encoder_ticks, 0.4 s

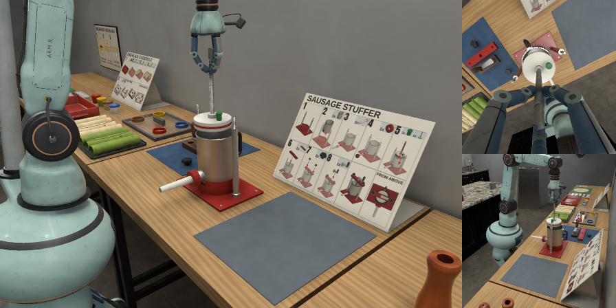R joints 10 -1 92 1 81 141, 401 -65 384, 0 0 -100, -87 -49 0, 7, tips 0 -12 146, 10 7 146, -8 5 145. Torso joints 277. Base. Camera -196 -913 566, 57 72 -40, 78 -62 -3
2159,2039,3091,2061,2973,3651,7,0,-12,146,10,7,146,-8,5,145,277,0,0,2048

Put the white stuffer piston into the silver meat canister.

2154,2053,3075,2060,2975,3655,29,0,14,128,-23,-15,116,22,-13,117,277,0,0,2048
